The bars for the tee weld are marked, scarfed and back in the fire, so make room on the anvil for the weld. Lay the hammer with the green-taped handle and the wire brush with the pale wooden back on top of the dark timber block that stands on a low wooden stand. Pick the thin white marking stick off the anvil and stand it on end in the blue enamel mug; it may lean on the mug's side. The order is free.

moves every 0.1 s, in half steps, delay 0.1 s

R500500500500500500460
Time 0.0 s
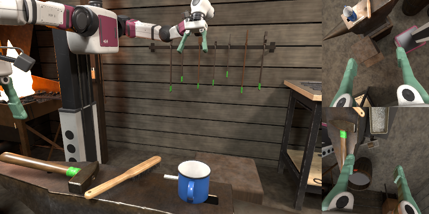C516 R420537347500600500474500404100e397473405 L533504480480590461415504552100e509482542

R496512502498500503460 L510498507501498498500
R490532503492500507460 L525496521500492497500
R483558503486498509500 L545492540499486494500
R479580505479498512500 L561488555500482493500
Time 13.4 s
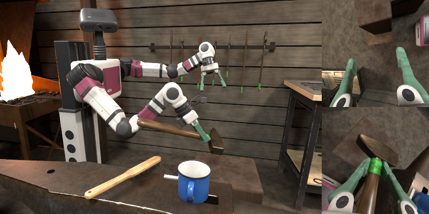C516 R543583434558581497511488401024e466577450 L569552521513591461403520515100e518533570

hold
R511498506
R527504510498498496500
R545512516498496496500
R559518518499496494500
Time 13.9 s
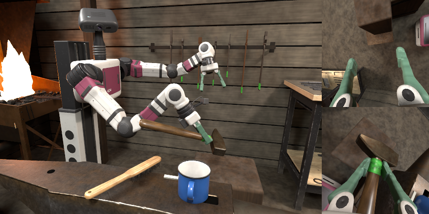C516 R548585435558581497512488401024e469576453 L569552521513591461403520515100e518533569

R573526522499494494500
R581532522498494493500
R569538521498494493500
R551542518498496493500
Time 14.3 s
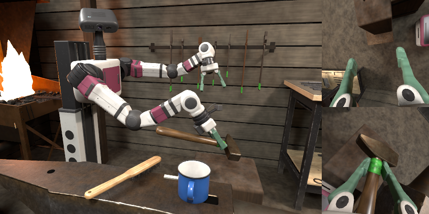C516 R566596439559581500516488402024e477568458 L569552521513591461403520515100e518534570

R529540511
R511532506499498494500
R500522503 L495496504
R497514500 L495496504
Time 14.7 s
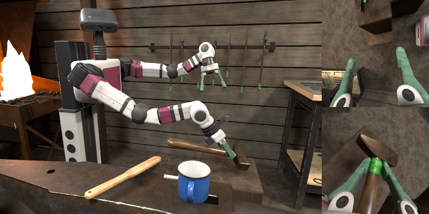C516 R571605441560580501518488402024e479566460 L569552521513591461403520515100e518533570

R496512502
R496512502
R497514500
R496520502
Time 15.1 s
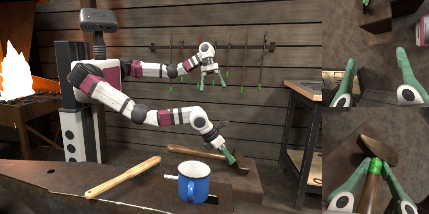C516 R571610441562578500518486403024e478566461 L569552521513591461403520515100e518533570

R496526502 L498500499
R499530502
R499524502
hold
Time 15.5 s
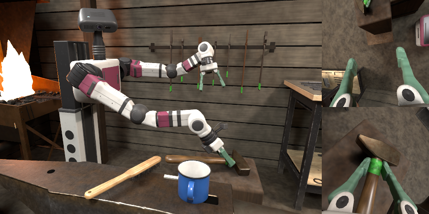C516 R571613441563578498517484403025e479566462 L568552522514591461403521515100e518534570

R496512499
hold
hold
R498510499508502506521
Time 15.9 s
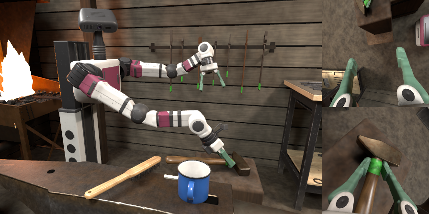C516 R571613441563578498518484403025e479566462 L568552522513591461403521515100e518534570

R498504499
R498502499
L503500500
R488494499
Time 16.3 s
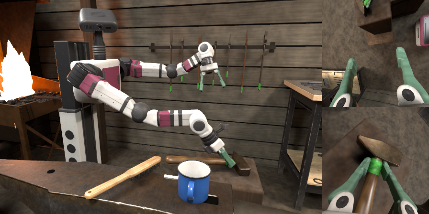C516 R571613441561579499517486402027e479565462 L569552521513591461403520515100e518534570

R477476498502498501523
R462456494
R448436486500496503500
R433438473501492506500 L498500499
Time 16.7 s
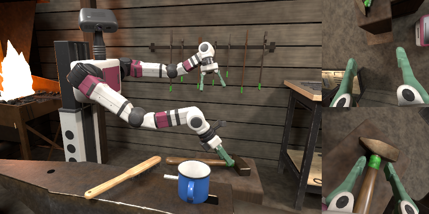C516 R565605440561579500518486403052e473573459 L569552521513591461403520515100e518533570

R423450460501486508500
R416458453502482511500
R414462451500482513500
R412462447499482512500
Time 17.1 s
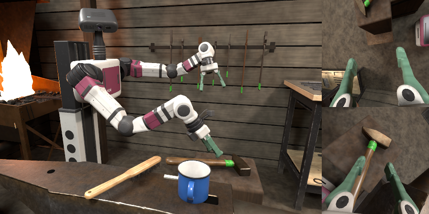C516 R546593430556583507530488405052e464576445 L569552521513591461403520515100e518533570

R412462445499480512500
R412464445500480513500
R412468445500480513500
R413472446500480513500
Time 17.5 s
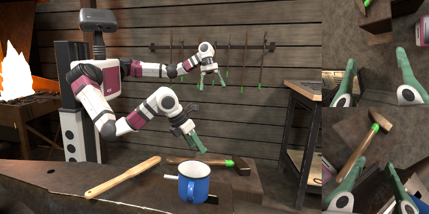C516 R530586420549586512542489410052e451571426 L569552521513591461403520515100e518534570

R413472446500480513500
R412474445502480511500
R407476444502480511500
R406480445500480513500
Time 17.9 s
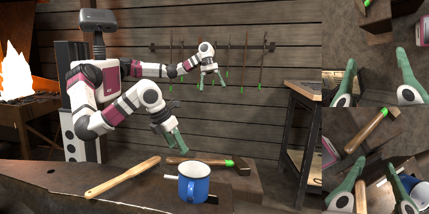C516 R511580408540590518555492417052e433558410 L569552521513591461403520515100e518534570

R406484448499480512500
R408490447499478512500
R410494446500480513500
R422496450500484510500
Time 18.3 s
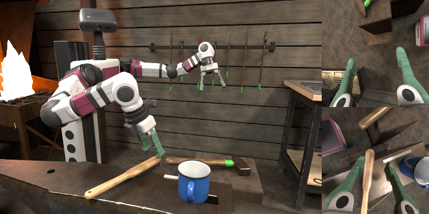C516 R491577397529593523568497427052e417542403 L569552521513591461403520515100e518533570

R436496458500486507500
R453496470
R467498478500498503500
R481500489
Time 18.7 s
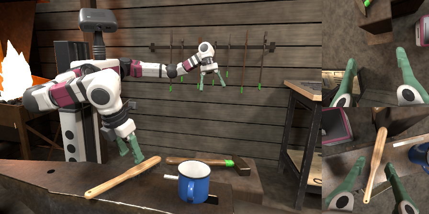C516 R478576388524594525574500432052e410534403 L569552521513591461403520515100e518534570

hold
hold
hold
hold
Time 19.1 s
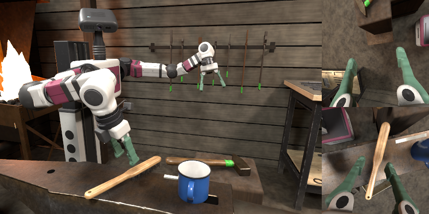C516 R477576388523594525574500432052e409533403 L569552521513591461403521515100e518534570

hold
R500502500
R501502498
hold
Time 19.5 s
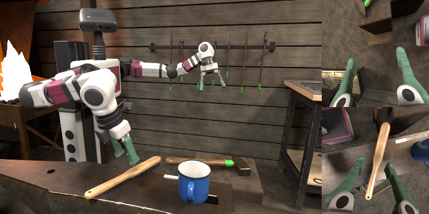C516 R477576388523594525574500432052e409534403 L569552521513591461403521515100e518534570

R500500500
hold
R499502502
R503514502
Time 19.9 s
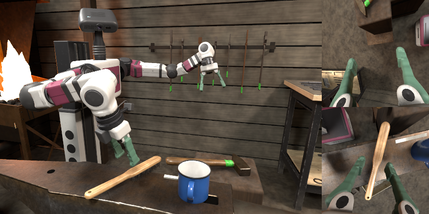C516 R477577388523594525574500432052e409534403 L569552521513591461403521515100e518534570

R509528504
R514540508
R517546507
R514540508
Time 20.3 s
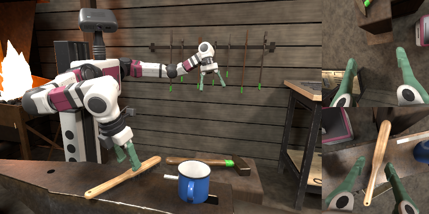C516 R479585389523594526574500432052e412542403 L569552521513591461403521515100e518534570

R510532507
R505526506
R504522505
R503512502
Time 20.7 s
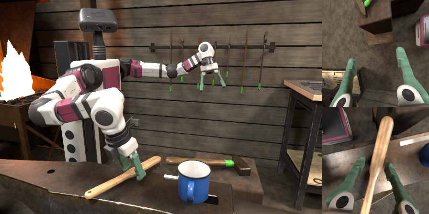C516 R481591390523594525574500432052e413548404 L569552521513591461403521515100e518534570

R502504501
hold
R500500500500500500460
R500500500500500500460
R500500500500500500460
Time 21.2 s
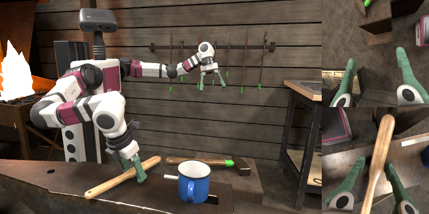C516 R481592390523594526574500432050e414549405 L569552521513591461403521515100e518534570

hold
R499498502500500500460
R499498502500500500460
hold
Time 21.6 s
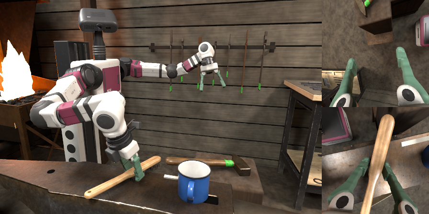C516 R481591390523594525574500432028e413548405 L569552521513591461403521515100e518534570

hold
hold
hold
R500498500
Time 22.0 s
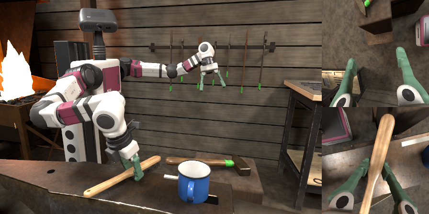C516 R481591390523594526574500432025e413548405 L569552521513591461403520515100e518534570

R500486500
R500470500
R499456502
R499448502
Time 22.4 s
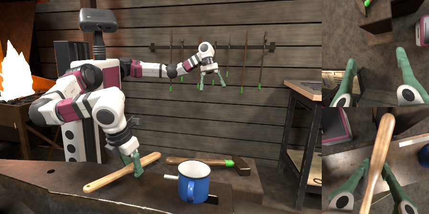C516 R481586390523594525573500432024e413544404 L569552521513591461403520515100e518534570

R499452502
R499462502500500500500
R499480502
hold
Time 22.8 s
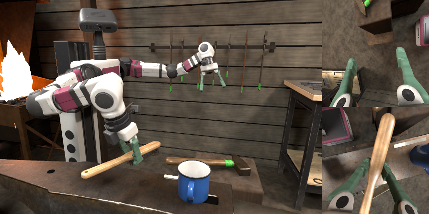C516 R481578390523594525573500432024e413539403 L569552521513591461403521515100e518534570

hold
R520500507501504498500
R541502518501506498500
R565508530501510498500
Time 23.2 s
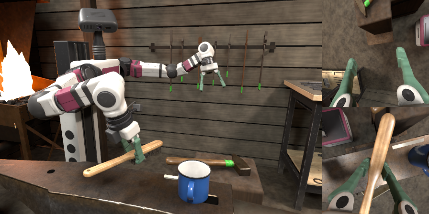C516 R485578392524594525572500430024e417543403 L569552521513591461403521515100e518534569

R583512539501514498500
R596512546502514497500
R599512551501516496500
R597512554500518497500
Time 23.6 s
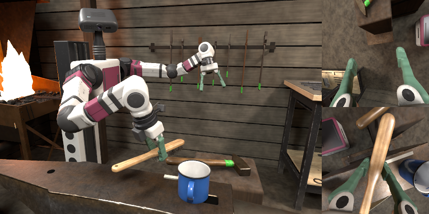C516 R505581401528593524564500423024e437556410 L569552521513591461403521515100e518534570

R593514556500518497500
R590516559501516498500
R587516564501518498500
R584514567500518497500
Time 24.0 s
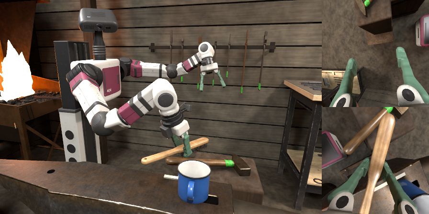C516 R528585416532593520552501414024e457563424 L569552521513591461403521515100e518534570

R583512569500518497500
R577514574498520499500 L499498502
R573518579498520499500
R569522581500520500500
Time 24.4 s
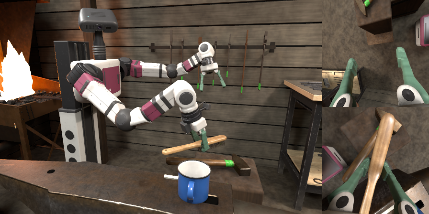C516 R543588431534593516541501409024e472565442 L569552521513591461403521515100e518533570

R564524585499520502500
R557524587497520500500
R552526588497520500500
R540536584498518503500
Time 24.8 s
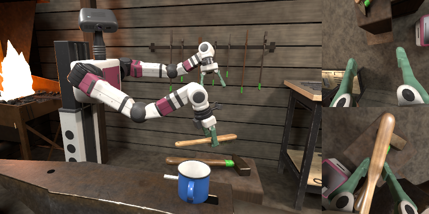C516 R557595452534594509525500403024e481562460 L569552521513591461403521515100e518533570

R529548576498516503500
R516562549499510502500
R507568520500506500500
R502560504
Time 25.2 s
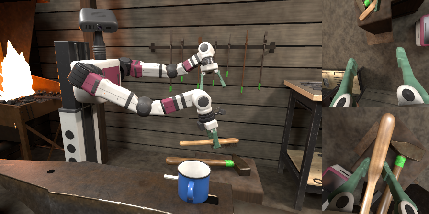C516 R560606462533594506519500402024e483561471 L569552522513591461403521515100e518533570

R498544499
R497532498
R498524499
hold
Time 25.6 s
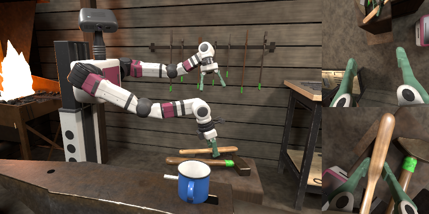C516 R560614462533594506518500402024e482562471 L569552521513591461403521515100e518533570

R498502499
R498500499
hold
R500500500500500500526
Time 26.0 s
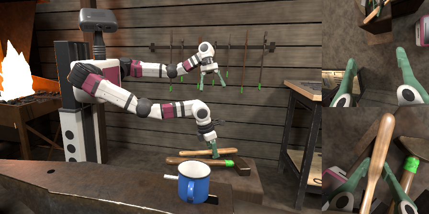C516 R560614461533594506518500402024e482563471 L569552521513591461403521515100e518533570

hold
hold
hold
hold
hold
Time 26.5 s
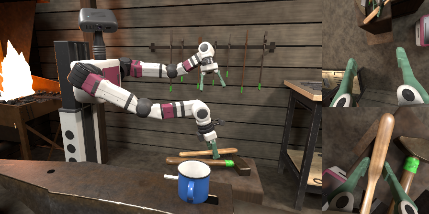C516 R560614461533594506518500402043e482562471 L569552521513591461403521515100e518533570

hold
hold
R498496499
R494480498
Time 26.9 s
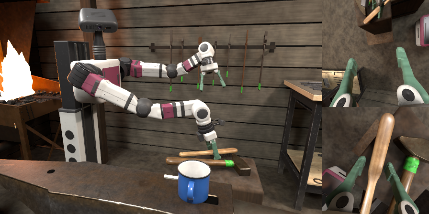C516 R560614461533594506518500402050e482563471 L569552521513591461403520515100e518533570

R486462492500500500474
R475442477500504500500
R463434455500508500500
R457442431500510500500
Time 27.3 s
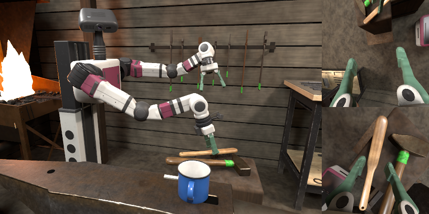C516 R554601455534594505514500401049e479567467 L569552521513591461403520515100e518533570

R451458414502514501500
R446466408502516501500
R441468409500516503500 L500500500
R437468414500516503500
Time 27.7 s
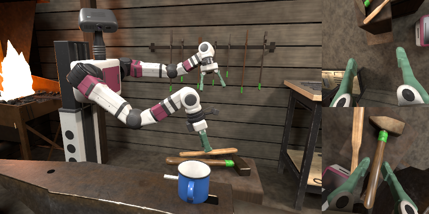C516 R543594437534594501504500400024e473571454 L569552521513591461403520515100e518533570

R435466417500516500500
R433468418500516500500
R432472420500518503500
R427478421500518503500
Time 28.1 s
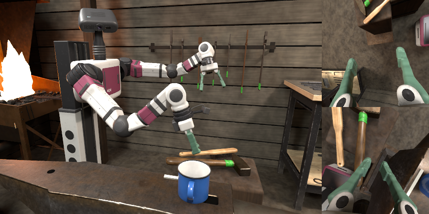C516 R527587418534594496489500401024e463572438 L569552521513591461403520515100e518533570

R421480422502516501500
R420482426500516500500
R418486432500516500500
R422488440502514501500
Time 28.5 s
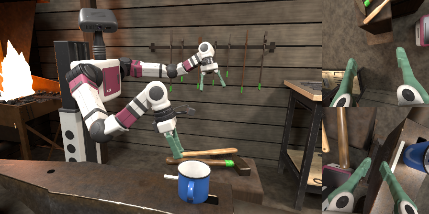C516 R511584404534594492479500402024e444569420 L569552521513591461403520515100e518533570

R432488450502510501500
R449492465
R464494478
R481496489
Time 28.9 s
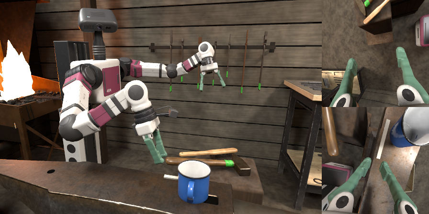C516 R499582395533594491474500403024e428560410 L569552521513591461403520515100e518533570

hold
hold
hold
R508516496
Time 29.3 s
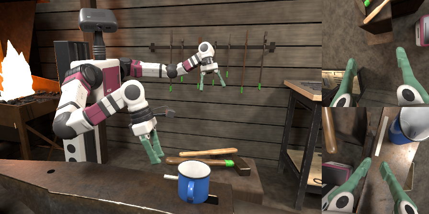C516 R499582395533594491474500403024e427560409 L569552521513591461403520515100e518533570

R516532492
R520542490
R520544490
R514534495
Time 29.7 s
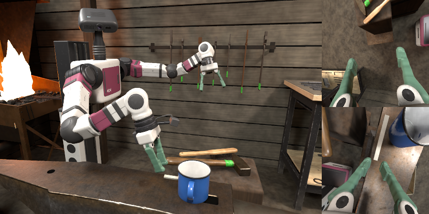C516 R503591393533594492475501403024e431566414 L569552521513591461403521515100e518533570

R506524499
R502520501
R500518500
R500512500
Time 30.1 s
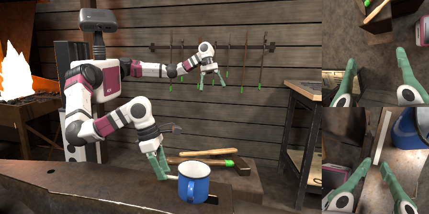C516 R504594393533594491474500403024e432569416 L568552522513591461403521515100e518533570

hold
R500512500502500501490
R500512500502500501490
R500512500502500501490
hold
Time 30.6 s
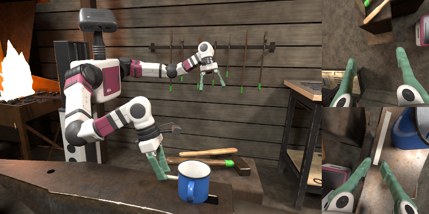C516 R504594393533594491475500403023e432569416 L568552522513591461403521515100e518534570

hold
R498512499500500500480
hold
hold
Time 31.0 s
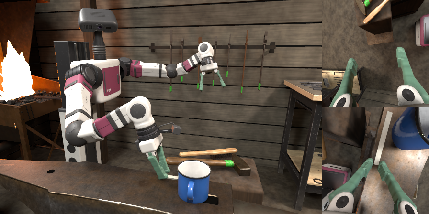C516 R504594393534594491475500403014e432569416 L569552522513591461403521515100e518533570

hold
hold
hold
hold
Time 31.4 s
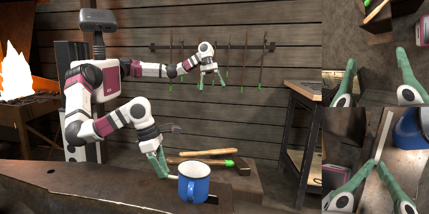C516 R504594393534594491475500403005e432569416 L569552522513591461403521515100e518533570

R498504496
R498498496
R497490498
R496484502
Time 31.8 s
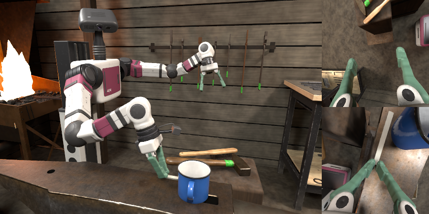C516 R503594393533594491474500403003e431569415 L569552521513591461403520515100e518533570

R498486503
hold
R500498500
hold
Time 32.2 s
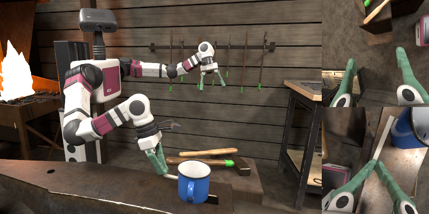C516 R503592393533594491475500403000e431568414 L569552521513591461403521515100e518533570

hold
R500500500500502500524
R500500500500508500500 L500500500
R500498500500514500500
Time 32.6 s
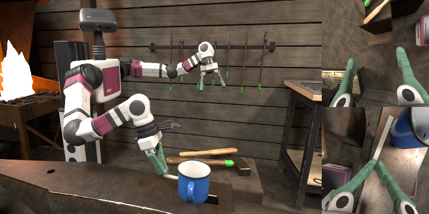C516 R503592393533594490471500404002e432568415 L569552521513591461403520515100e518533570

R500498500500518500500
R502498501500516500500
R502500501500510500500
R500500500
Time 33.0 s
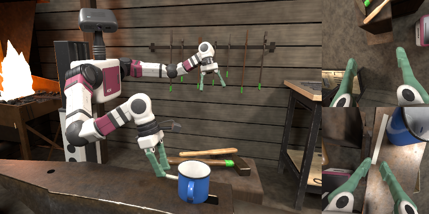C516 R503592393532594487462500408024e433569416 L569552521513591461403521515100e518533570

hold
hold
R506506502500502500500
R514512505
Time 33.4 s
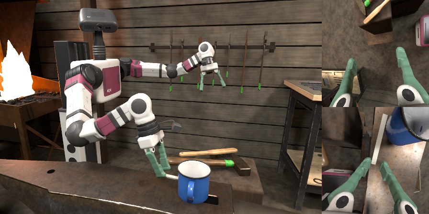C516 R504592393532594487461500408024e434570417 L569552521513591461403521515100e518533570

R512514504
R504514501
R500510500
hold
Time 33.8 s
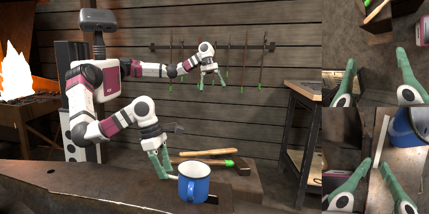C516 R505594394532594486461500408024e436572418 L569552522513591461403521515100e518533570

hold
R499508502502500501476
hold
hold
hold
